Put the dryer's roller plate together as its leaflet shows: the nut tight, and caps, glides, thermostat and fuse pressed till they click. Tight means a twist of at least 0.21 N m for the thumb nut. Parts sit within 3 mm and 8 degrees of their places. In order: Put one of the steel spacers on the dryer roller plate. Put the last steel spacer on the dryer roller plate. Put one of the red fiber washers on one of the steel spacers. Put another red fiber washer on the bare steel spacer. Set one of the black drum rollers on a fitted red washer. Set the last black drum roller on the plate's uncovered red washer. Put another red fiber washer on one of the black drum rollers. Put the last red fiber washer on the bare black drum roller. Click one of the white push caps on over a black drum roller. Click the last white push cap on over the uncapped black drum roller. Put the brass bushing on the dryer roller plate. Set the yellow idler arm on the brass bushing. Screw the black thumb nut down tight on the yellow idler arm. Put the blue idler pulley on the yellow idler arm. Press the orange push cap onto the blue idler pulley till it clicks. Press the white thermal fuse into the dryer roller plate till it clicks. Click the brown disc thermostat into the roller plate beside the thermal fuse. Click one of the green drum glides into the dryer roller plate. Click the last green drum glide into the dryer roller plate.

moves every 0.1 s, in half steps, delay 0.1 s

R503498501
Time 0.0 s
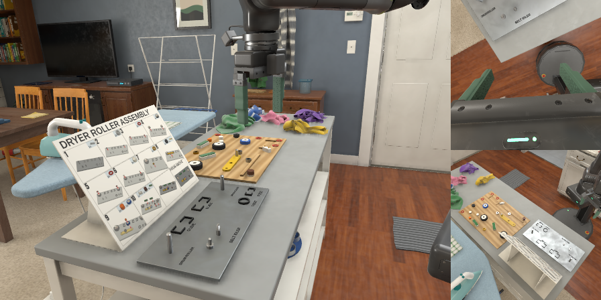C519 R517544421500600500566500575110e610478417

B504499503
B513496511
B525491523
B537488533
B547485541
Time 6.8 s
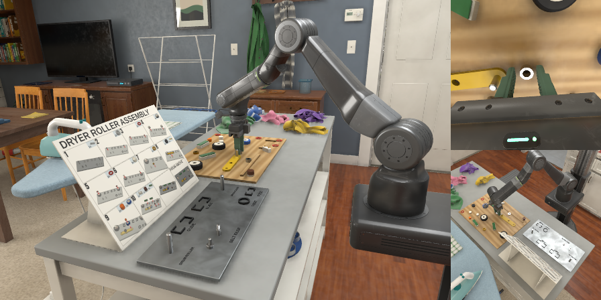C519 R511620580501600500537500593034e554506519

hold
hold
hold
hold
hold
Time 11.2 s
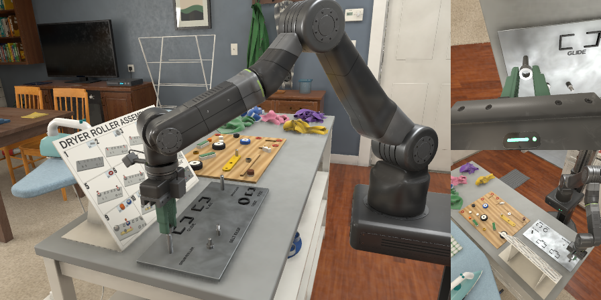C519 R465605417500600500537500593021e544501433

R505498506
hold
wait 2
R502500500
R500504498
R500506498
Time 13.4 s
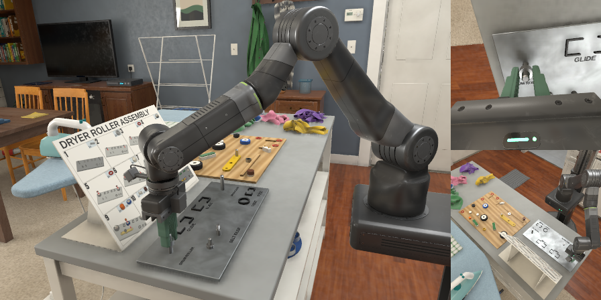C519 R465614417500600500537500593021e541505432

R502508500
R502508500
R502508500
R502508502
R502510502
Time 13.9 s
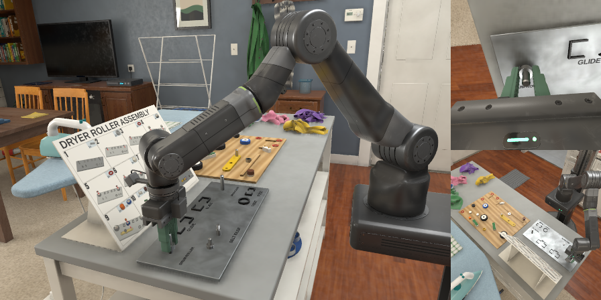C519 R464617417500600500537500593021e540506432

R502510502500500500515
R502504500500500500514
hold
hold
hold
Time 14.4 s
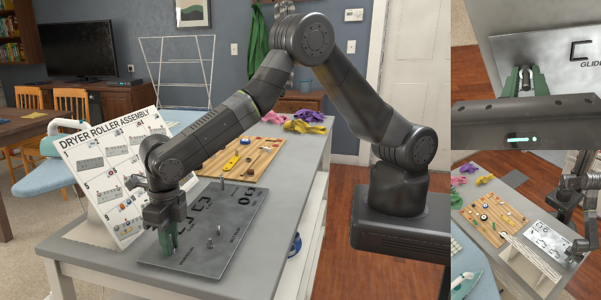C519 R464619417500600500537500593021e539507431

hold
hold
hold
R502464502
R505428506500500500505
R513408527
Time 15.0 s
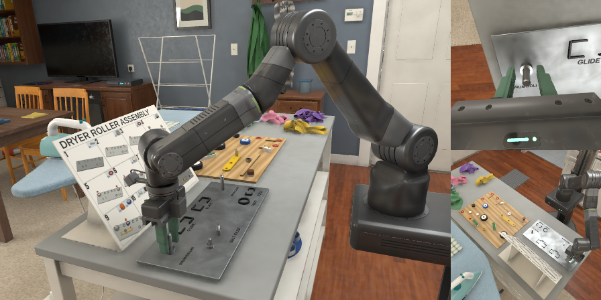C519 R464614417500600500537500593035e540506432

R521412554
R534442585
R546478608
R549496618
R549498620
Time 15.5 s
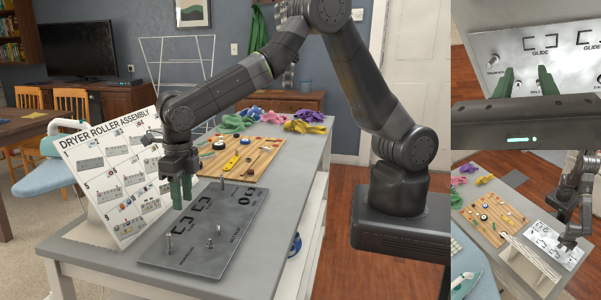C519 R473599438500600500537500593040e550492443

R549498620
R547500620
R547500622
R549500622
R549500622
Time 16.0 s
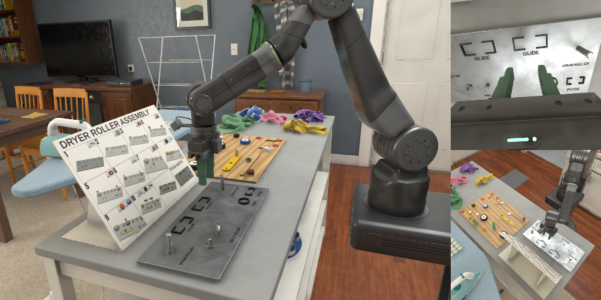C519 R485600471500600499537501593040e557485459

R547498622
R547498622
R547498620
R547498620
R547496620
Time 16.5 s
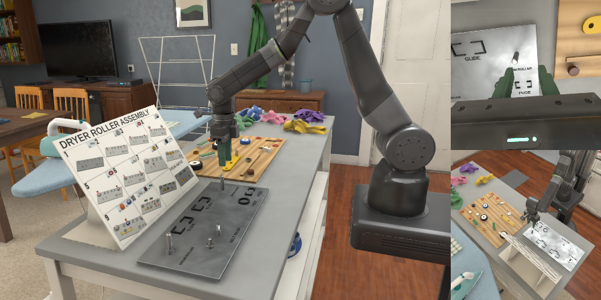C519 R498600505500600499536501593040e562482474

R547496620
R547496620
R545498620
R545504618
R545512614
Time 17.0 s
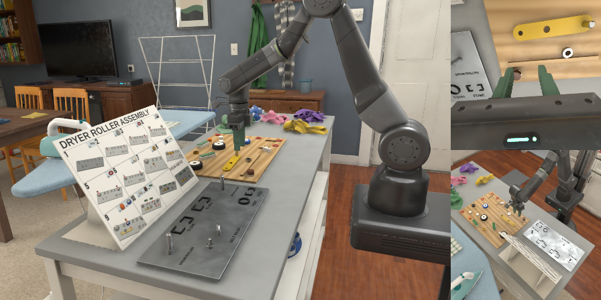C519 R511599538500600499536501593040e566483489

R540520603
R526540566
R513554529
R505538508
hold
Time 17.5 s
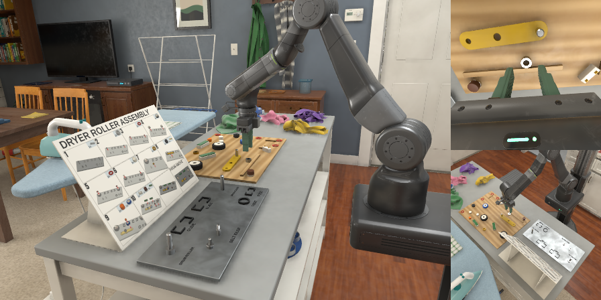C519 R518609557500600499536501593040e563490503

hold
R500498498
hold
hold
R500498496
hold
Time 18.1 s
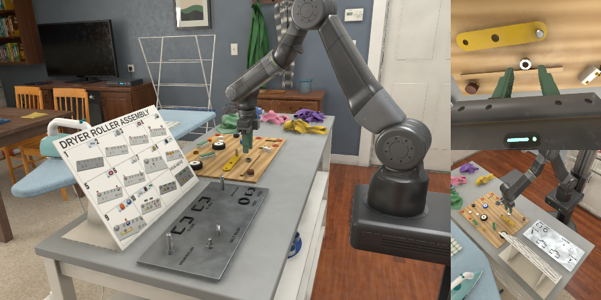C519 R518610557500600500537500593040e563490504

hold
hold
R504516496
R506534495
R504538498
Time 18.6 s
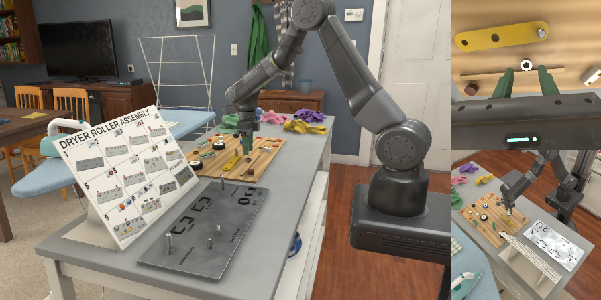C519 R519612557500600500537500593040e562491504

R502532498
R502526498
R502516498
R502508498
hold
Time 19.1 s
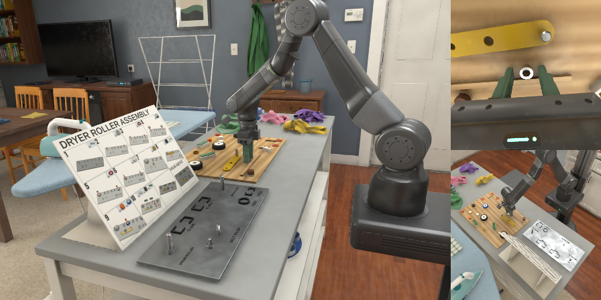C519 R519620557500600500537500593040e559494507

hold
R502498498500500502460
hold
hold
R500498500
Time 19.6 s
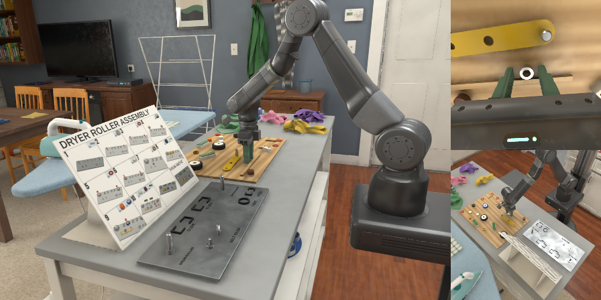C519 R519620557499600500537500593032e559494507

hold
hold
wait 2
R502470498
R500440496
R495418484
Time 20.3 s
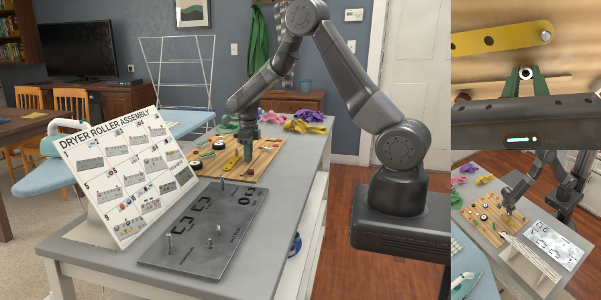C519 R519618557499600500537500593020e560493506

R489416467
R476436438
R466466413500500498500
R459486401
R459494399
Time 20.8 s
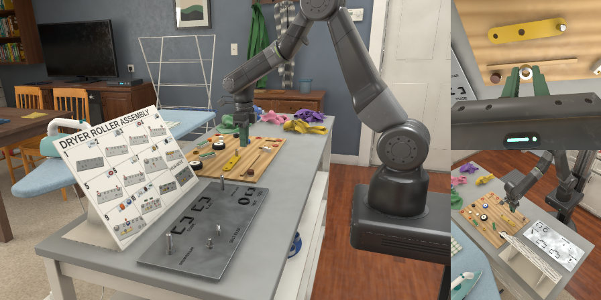C519 R513600544500600500537500593020e566485494

R460498397
R460498397
R460498397
R462500397
R463502403
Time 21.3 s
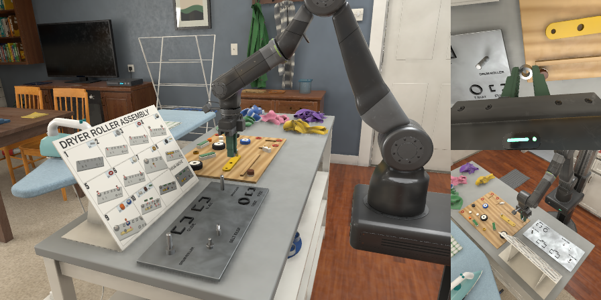C519 R502600516500600500537499593020e563482480

R466506415
R477522442
R489534471
R497522490
R502506498
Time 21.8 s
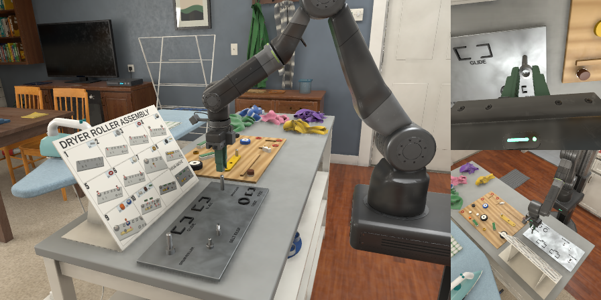C519 R494604497500600500537500593020e558484472

hold
hold
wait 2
R502498502
hold
R502498502
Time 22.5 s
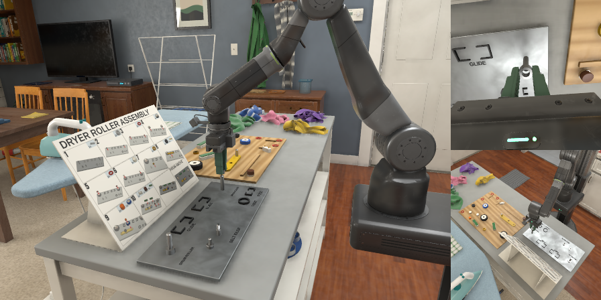C519 R494605497500600500537500593020e558485472

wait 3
R502504500
R504508500
R504510498
R502510498
R502510500
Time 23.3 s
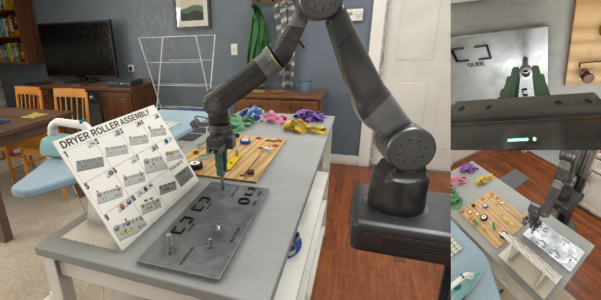C519 R494607497500600500537500593020e557485472

R504510500
R504510500
R502510500
R502510500
R502510500
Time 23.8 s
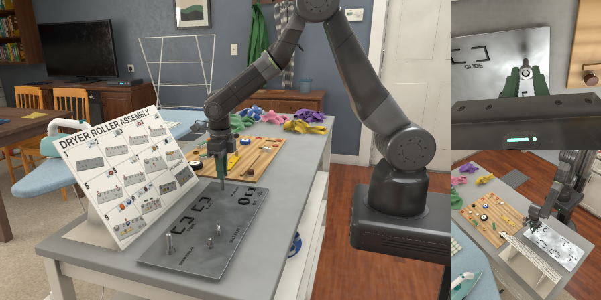C519 R494610497500600500537500593020e555486472

R502510500
R502508500
R502508500
R502510500
R502510500
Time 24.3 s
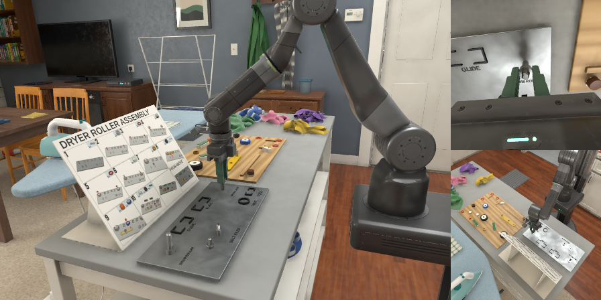C519 R494613497500600500537500593020e553488472

R502510500
R502510500
R502510500
R502510500
R502510500
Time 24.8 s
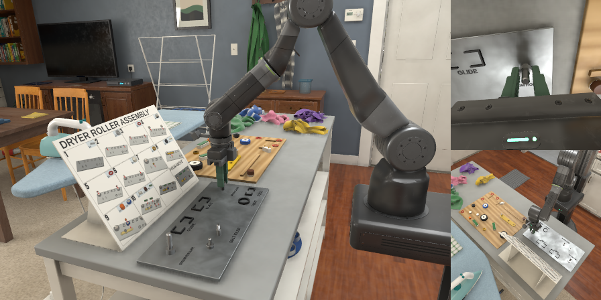C519 R494616497500600500537500593020e551489473

R500510500
R500510500
R502510500
R502506500500500500514
R502500500
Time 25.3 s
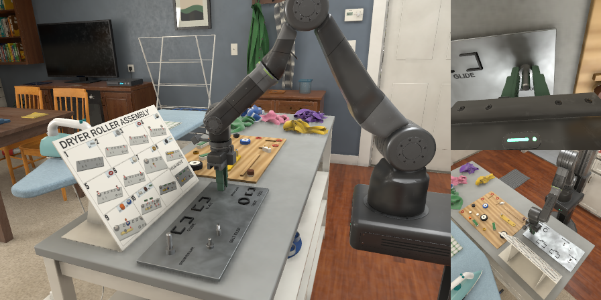C519 R494620497500600500537500593020e549491473

hold
hold
hold
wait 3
R502462500
R504426504500500502507
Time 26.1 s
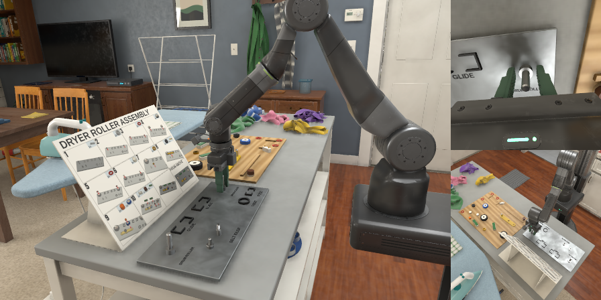C519 R494620497500600500537500593034e549491473

R516408525500498502500
R527412550500496500500
R542442581500488498500
R554478605500480498500
R559498615500478500500
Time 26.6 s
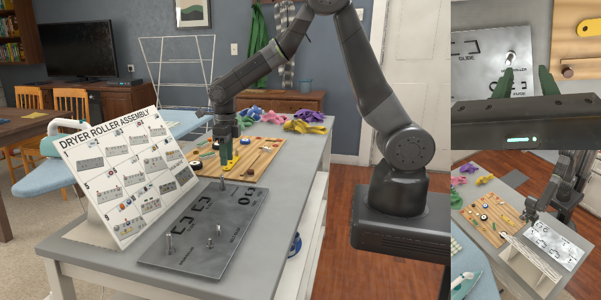C519 R500600507500600500532500595041e563482476

R561500615502478500500
R563498617502480500500
R563498617502480500500
R563500617502480500500
R561500615502480500500
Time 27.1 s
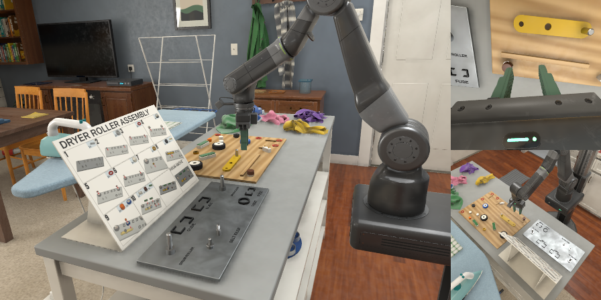C519 R516599539499600500512500599041e569482491

R561500615500480500500
R561500617500480500500
R563500617502482498500
R563500615502482498500
R561498615502480500500
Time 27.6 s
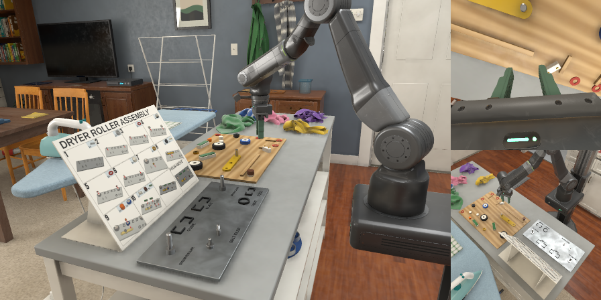C519 R533599572500600499494501600041e573487508

R563498617502480500500
R561498615502480500500
R559500613502480500500
R556508607502480500500
R551520596502482500500
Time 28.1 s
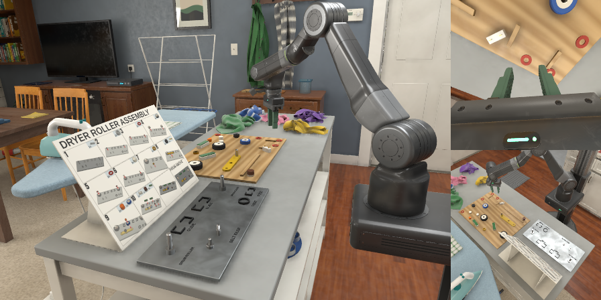C519 R549599604500600499474500597041e577497528

R534540563502490500500
R517554529
R505536508
R502510500
hold
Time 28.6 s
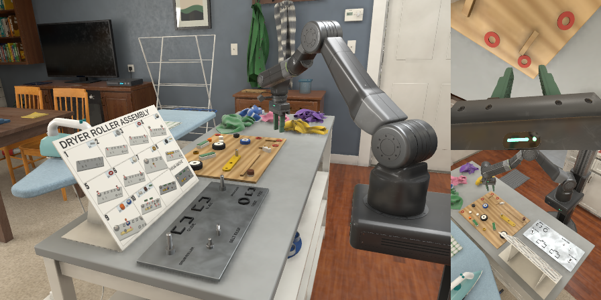C519 R557609620500600500466500594041e578508540

hold
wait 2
R500498496
R499498494
hold
hold
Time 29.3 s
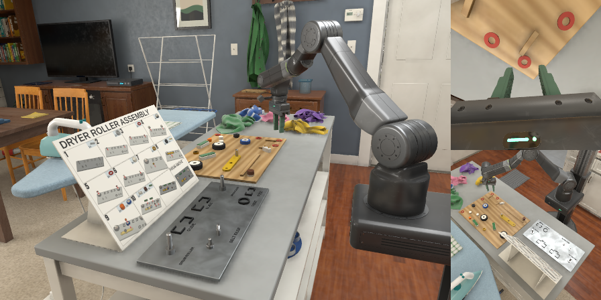C519 R557609619500600500466500594041e578508540

hold
R504516496
R503536494
R504542496
R502536498
R502526498
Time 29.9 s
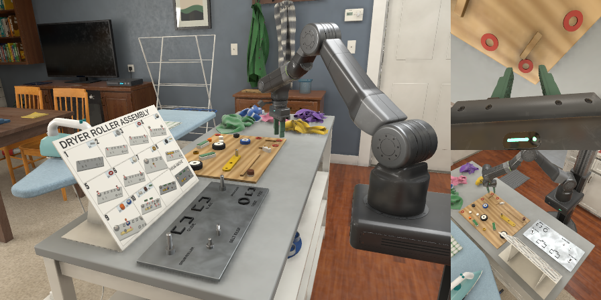C519 R558616619500600500466500594041e577510541

R502518496
R502508496
R502502498
hold
hold
hold
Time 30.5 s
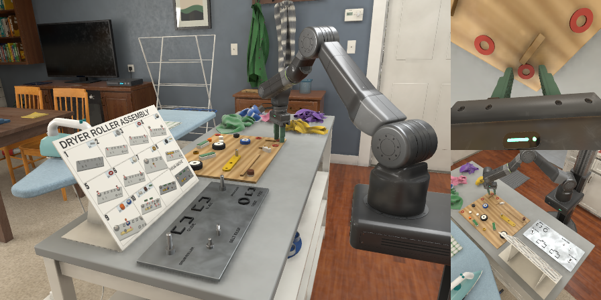C519 R558621619500600500466500594041e577512543

R500496498500498500460
hold
hold
hold
hold
hold
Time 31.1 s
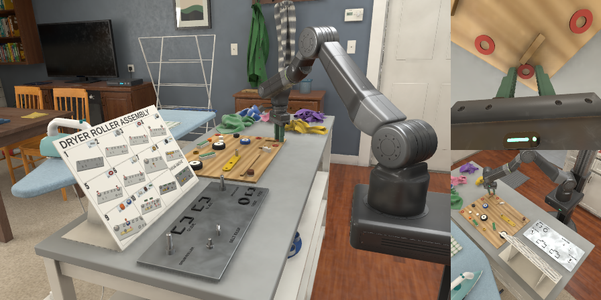C519 R558620619500600500466500594026e577512543

R502494498
R502468498
R499438494
R492416477
R482410453
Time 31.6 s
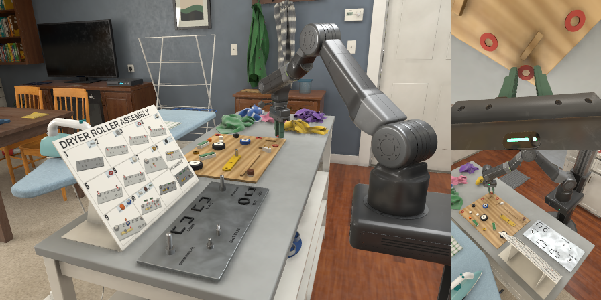C519 R558614619500600500466500594026e578509540

R467436421500502500500
R452470396500504500500
R447490382498504500500
R447496378498504500500
R447498380500504500500
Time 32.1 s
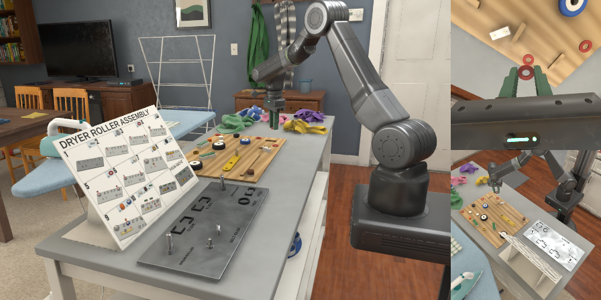C519 R547600596500600500468500595026e577494522

R447498380500504500500
R447498380
R447498380498502500500
R447498380498504500500
R447498380
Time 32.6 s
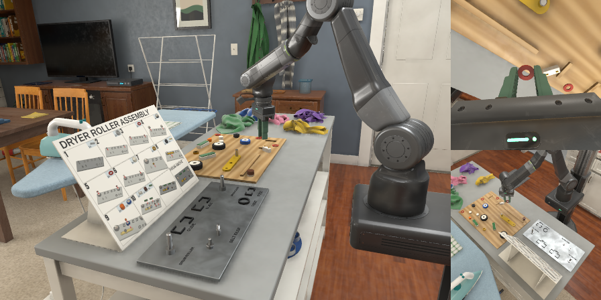C519 R532600564500600501471500596026e573484503

R447498378500504502500
R447500378
R447498380498504500500
R447498382
R447498382498502502500
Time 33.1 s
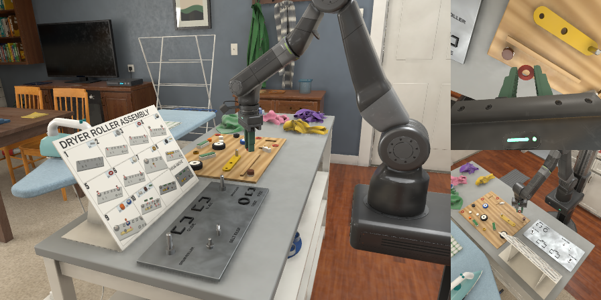C519 R517600530500600501475499597026e570480486

R447498382498504502500
R447498382
R445500381500502500500
R445498381500504500500
R445498383498504500500
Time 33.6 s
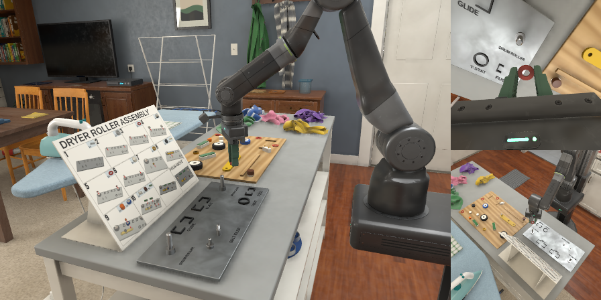C519 R502600498500600501477499597026e566480471

R447500382
R447500382498502502500
R445498383498504502500
R445498383498504500500
R445500383498504500500
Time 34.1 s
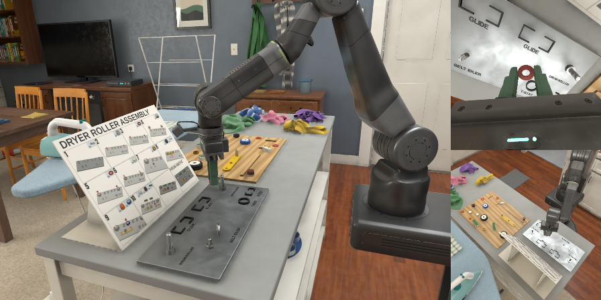C519 R487600465500600501481499598026e559484457

R447500382
R449496382500504502500
R449494384
R450498390498502500500
R455504404498504500500
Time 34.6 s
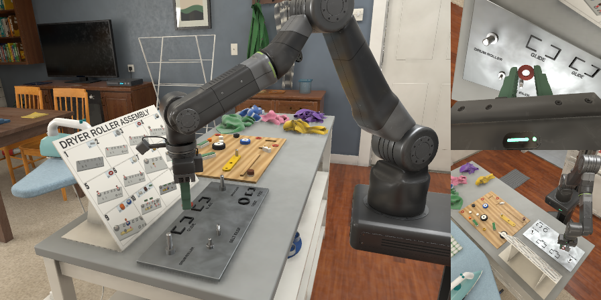C519 R472600432500600501484499599026e550493441

R470522436
R485534469
R495524490
hold
hold
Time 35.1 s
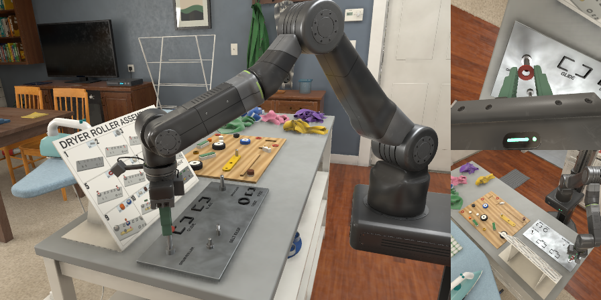C519 R464606416500600500486500599026e543502433

hold
R502500502
R502500504
R505500506
hold
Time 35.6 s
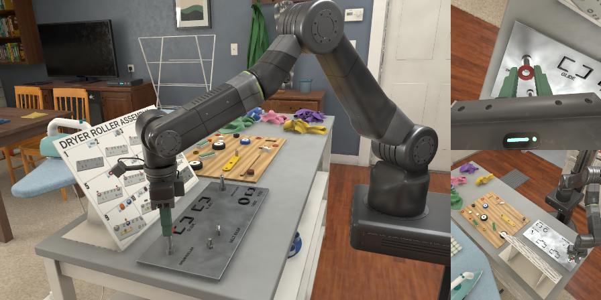C519 R464606417500600500486500599026e543502433

hold
hold
R502502502
R500506502
R498510500
R500510500
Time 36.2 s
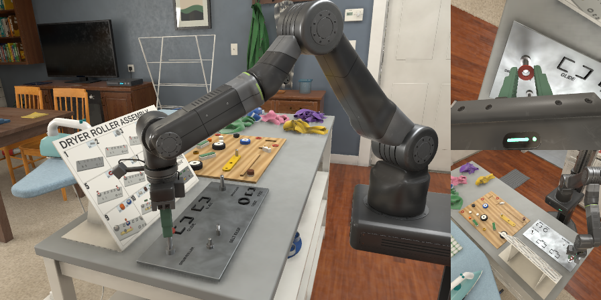C519 R464607417500600500486500599026e543502433

R502508500
R502508502
R502510502
R502510502
R502508502
